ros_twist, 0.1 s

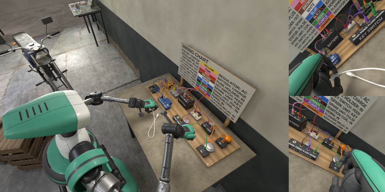R 529 -322 224, 2 9 -100, 96 -26 0, 12, tips 17 28 106, 17 66 108, 6 43 74, -10 40 66, -22 39 60. L 590 20 67, 22 3 -97, -93 29 -21, 0, tips 18 -36 105, 19 -57 107, 7 -45 63, -10 -42 56, -22 -41 51. Base. Camera 159 -554 984, 38 59 -72, 79 -61 -8

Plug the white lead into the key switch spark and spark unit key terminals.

right_twist: {linear: {x: 0.000, y: 0.000, z: 0.000}, angular: {x: 0.00, y: 0.00, z: 0.00}}
right_gripper: {position: 0.012}
right_thumb: {thumb_x: 0.000, thumb_y: 0.000, thumb_z: 0.000}
right_index: {index_x: 0.000, index_y: 0.000, index_z: 0.000}
right_middle: {middle_x: 0.000, middle_y: 0.000, middle_z: 0.000}
right_ring: {ring_x: 0.000, ring_y: 0.000, ring_z: 0.000}
right_little: {little_x: 0.000, little_y: 0.000, little_z: 0.000}
left_twist: {linear: {x: -0.015, y: -0.010, z: 0.167}, angular: {x: 0.05, y: -0.87, z: -0.37}}
left_gripper: {position: 0.000}
left_thumb: {thumb_x: 0.000, thumb_y: 0.000, thumb_z: 0.000}
left_index: {index_x: 0.000, index_y: 0.000, index_z: 0.000}
left_middle: {middle_x: 0.000, middle_y: 0.000, middle_z: 0.000}
left_ring: {ring_x: 0.000, ring_y: 0.000, ring_z: 0.000}
left_little: {little_x: 0.000, little_y: 0.000, little_z: 0.000}
cmd_vel: {linear: {x: 0.000, y: 0.000}, angular: {z: 0.00}}
